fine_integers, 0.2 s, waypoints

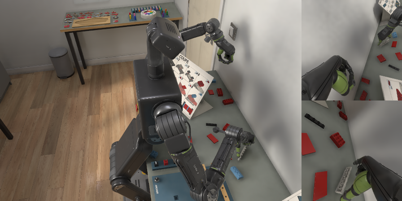R 447 -111 52, 20 -21 -96, 70 71 0, 72, tips 15 -13 123, 15 106 124, 7 43 74, -10 41 66, -21 39 60. L 445 270 324, 0 -1 -100, -77 64 -1, 0, tips 17 -42 106, 19 -51 108, 7 -45 63, -10 -42 57, -21 -42 52. Base. Camera -71 -759 1061, 6 73 -68, 99 -13 -5
44719,-11076,5189,10896,26524,-1666,7210,1481,-1273,12282,1471,10554,12368,657,4321,7383,-980,4060,6585,-2142,3928,5953,44546,26971,32428,-13272,28472,-103,0,1729,-4196,10640,1949,-5094,10757,681,-4462,6332,-968,-4232,5698,-2148,-4152,5152,0,0,0

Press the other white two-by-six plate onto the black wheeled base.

44764,-11142,5175,11483,27905,-716,7217,1490,-1246,12310,1474,10549,12374,658,4322,7394,-981,4059,6593,-2122,3931,5962,44527,26994,32426,-13271,28471,-81,0,2119,-6202,9136,2341,-3201,9258,678,-4463,6324,-977,-4227,5699,-2186,-4151,5192,9,3,1
